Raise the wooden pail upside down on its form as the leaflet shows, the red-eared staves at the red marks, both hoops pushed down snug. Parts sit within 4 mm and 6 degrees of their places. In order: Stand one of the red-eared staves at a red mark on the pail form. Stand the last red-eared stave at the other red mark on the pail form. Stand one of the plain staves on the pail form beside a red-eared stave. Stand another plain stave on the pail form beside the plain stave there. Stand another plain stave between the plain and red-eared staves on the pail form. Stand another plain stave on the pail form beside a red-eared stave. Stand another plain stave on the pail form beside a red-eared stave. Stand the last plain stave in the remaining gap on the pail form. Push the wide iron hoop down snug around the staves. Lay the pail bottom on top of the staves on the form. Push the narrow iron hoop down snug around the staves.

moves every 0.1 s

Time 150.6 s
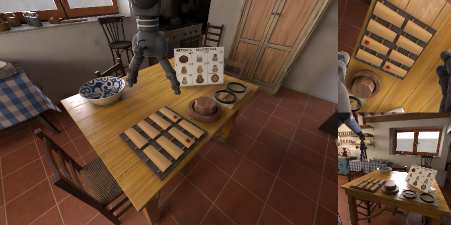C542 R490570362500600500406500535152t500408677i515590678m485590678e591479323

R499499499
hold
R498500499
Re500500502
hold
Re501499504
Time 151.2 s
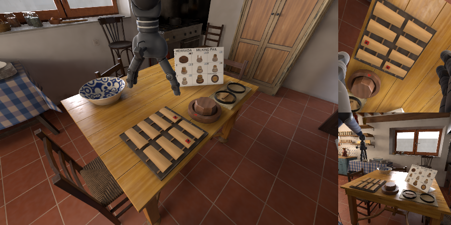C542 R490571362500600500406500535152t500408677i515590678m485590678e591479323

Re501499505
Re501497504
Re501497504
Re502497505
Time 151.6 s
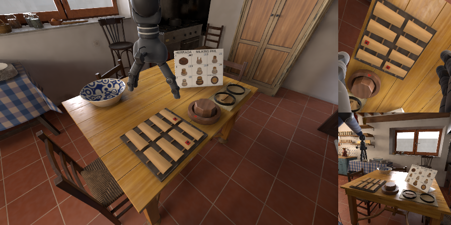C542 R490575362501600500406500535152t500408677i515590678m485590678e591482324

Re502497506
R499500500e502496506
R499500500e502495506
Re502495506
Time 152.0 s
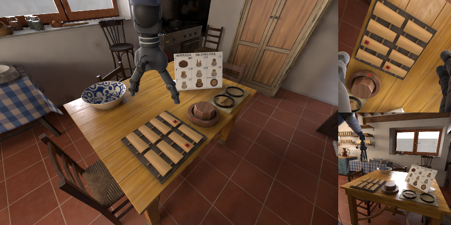C542 R490582362500600500406500535152t500408677i515590678m485590678e591486327

Re502495507
Re502495507
Re501494507
Re501494507
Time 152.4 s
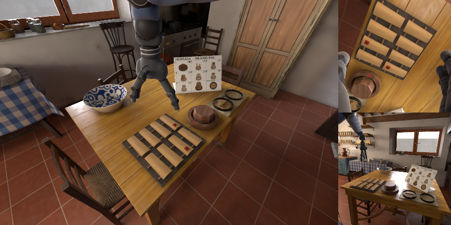C542 R490589361501600500406501535152t500408677i515590678m485590678e592490329

Re502494507
Re501494507
Re501493507
Re501493507
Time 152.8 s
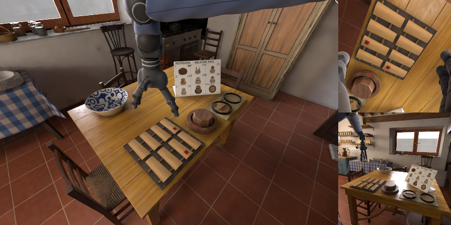C542 R490598361501600500406501535152t500408677i515590678m485590678e592495332

Re501494507
Re501494507
Re501494507
Re500493507
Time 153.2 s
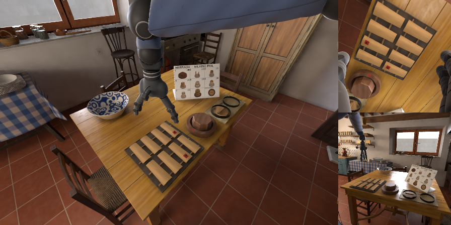C542 R490608361500600500406501535152t500408677i515590678m485590678e592501335

Re500493506
Re500494506
Re500494506
Re500493506
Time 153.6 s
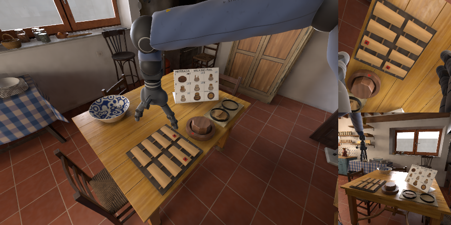C542 R489617361500600500406501535152t500408677i515590678m485590678e591507337

Re500494506
Re500494506
Re500493505
Re500494505
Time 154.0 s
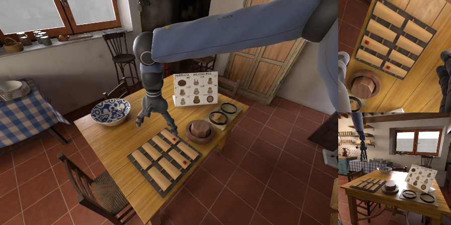C542 R489627361501600500406501535152t500408677i515590678m485590678e591513340

Re500495505
Re500494505
R499499500e499494505
Re499493505
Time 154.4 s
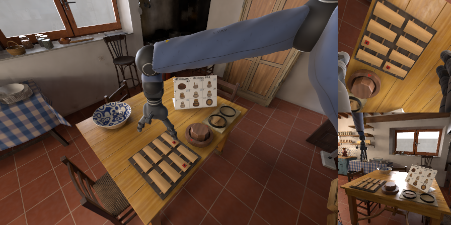C542 R490636361501600500406501535152t500408677i515590678m485590678e590519342

Re499494504
Re500496503
Re500497503
Re500496503
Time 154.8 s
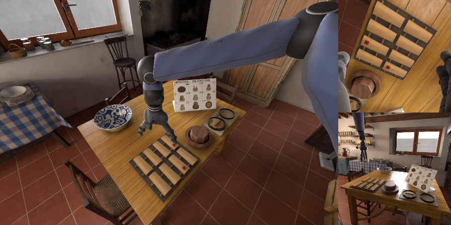C542 R489644361500600500406500535152t500408677i515590678m485590678e590524343

hold
Re500498502
hold
Re500497501
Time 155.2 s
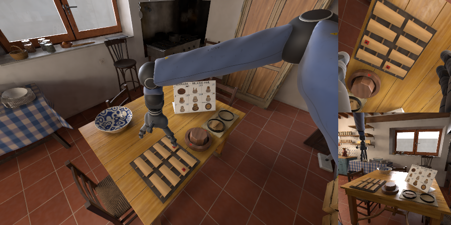C542 R489649361500600500406500535152t500408677i515590678m485590678e589527344

Re500499501
R499497499
R499498499e501500501
hold
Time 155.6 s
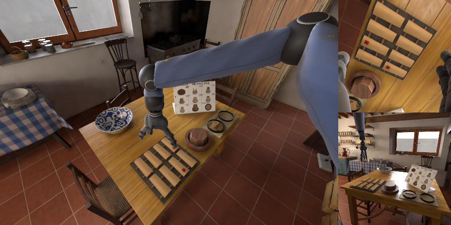C542 R489651361500600500406500535152t500408677i515590678m485590678e589529345

hold
hold
hold
hold
B500497505
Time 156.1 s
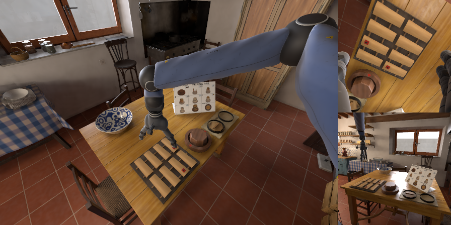C542 R489651361500600500406500535152t500408677i515590678m485590678e589529345

B499490514
B497483524
B497476534
B497468543
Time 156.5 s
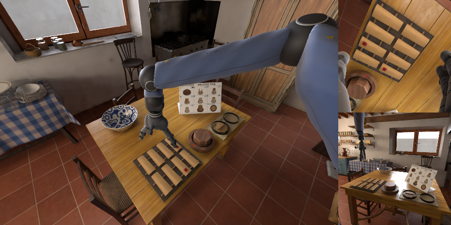C542 R490651361501600500406501535152t500408677i515590678m485590678e590529344

B496462552
B495458559
B495453565
B496448571
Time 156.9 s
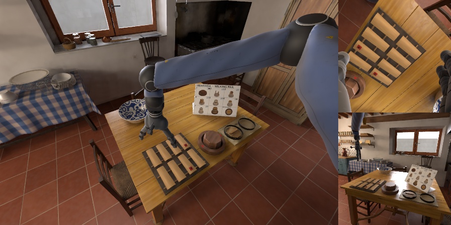C542 R490651361500600500406500535152t500408677i515590678m485590678e589529345

B496446575
B495445577
B495444578
B496444578
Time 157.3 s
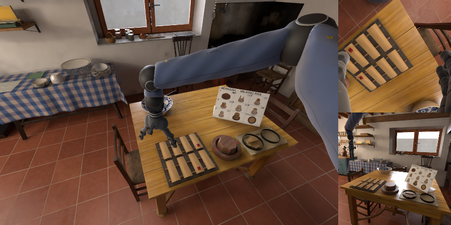C542 R490651361500600500406500535152t500408677i515590678m485590678e589529345

B496445575
B495448571
B496451567
B496456561
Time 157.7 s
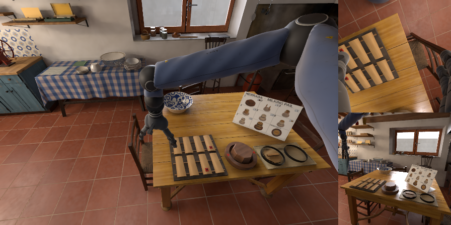C542 R489651362500600500406500535152t500408677i515590678m485590678e589529345

B496462554
B497467545
B497474536
B497481527
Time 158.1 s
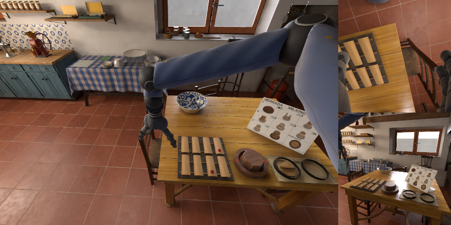C542 R489651362500600500406500535152t500408677i515590678m485590678e588529345

B499488516
hold
hold
hold
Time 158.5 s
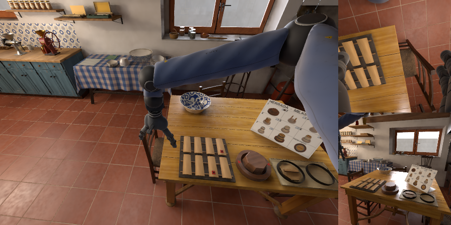C542 R489651361500600500406500535152t500408677i515590678m485590678e588529345

hold
hold
R514508504500499500500t500505500i500495500m500495500e505488496
R530517511500498500500t500512500i500488500m500488500e516487493
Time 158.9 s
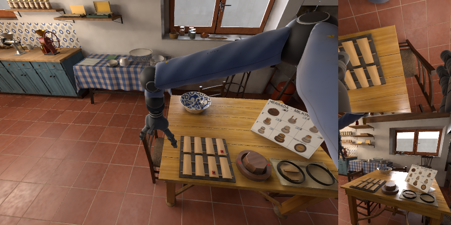C542 R492653362501600500406501534152t500409677i515589678m485589678e590527344

R540521516500497500500t500511500i500489500m500489500e529502493
R545524517500497500500t500510499i500490499m500490499e536512493
R546525518500497500500t500507499i500490499m500490499e535515493
R546525518501497500500t500506500i500489500m500489500e536519492
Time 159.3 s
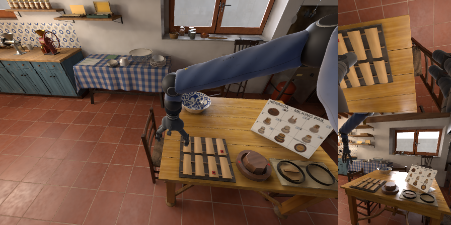C542 R511664370500600499405501530127t500424677i515574678m485574678e603529341

R545525517501497500500t500506500i500488500m500488500e537524491
R545526517500498500500t500507500i500487500m500487500e533523491
R545525518500498500500t500508500i500488500m500488500e527517491
R545525517501497499500t500508500i500488500m500488500
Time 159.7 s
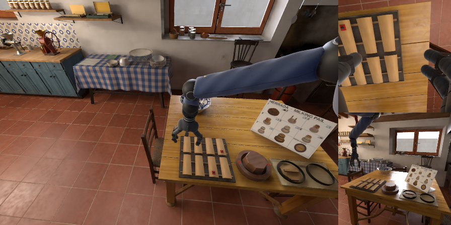C542 R532676378500600499403500526104t500432677i515559678m485559678e617538337

R544525518501497500500t500508500i500488500m500488500
R545525518501497500500t500509500i500488500m500488500
R546525517501497500500t500509500i500488500m500488500e520515491
R545525518501497499500t500510500i500495500m500495500e517512492
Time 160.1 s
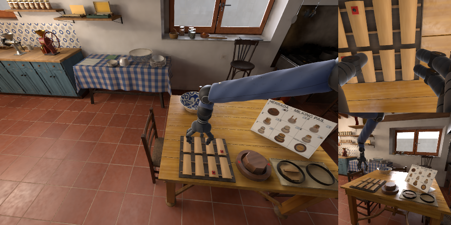C542 R552688386500600499402500521080t500442677i515545678m485545678e627544332

R545525518501497499500t500509500i500495500m500495500e514513493
R544525517501497500500t500511500
R545524518501497500500t500501500i500499500m500499500
R546525517501497499500t500506499i500493499m500493499
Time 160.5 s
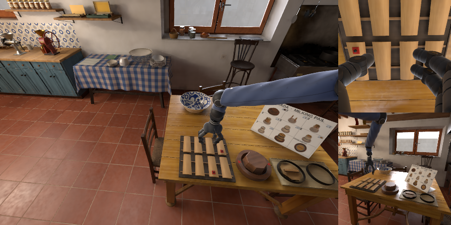C542 R573699394500600499401500516065t500453677i515541678m485541678e634550329

R545525518501497500500t500503500i500499500m500499500
R545524517501497500500t500505500
R541522516501498499500t500503500i500499500m500499500e507525496
R537521514501498499500t500503500i500502500m500502500e509534494
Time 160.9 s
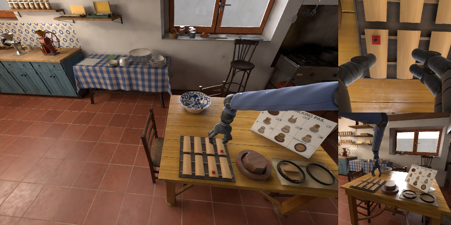C542 R593711402500600499401500512059t500457677i515539678m485539678e637559326

R530516512e507528494
R522511508501499499500t500501500i500502500m500502500
R510504504501499499500
hold
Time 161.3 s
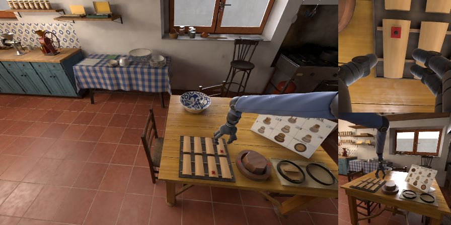C542 R603717406500600500400500510059t500458676i515540678m485540678e639566324

hold
hold
hold
hold
R498498500
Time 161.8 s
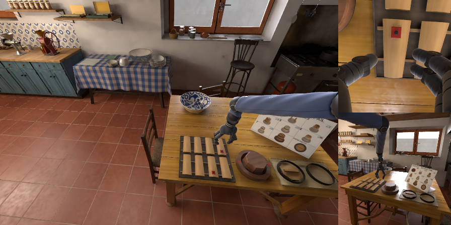C542 R603717406500600500400500510059t500458676i515540678m485540678e640566324

R497497499
hold
hold
hold
R499511500
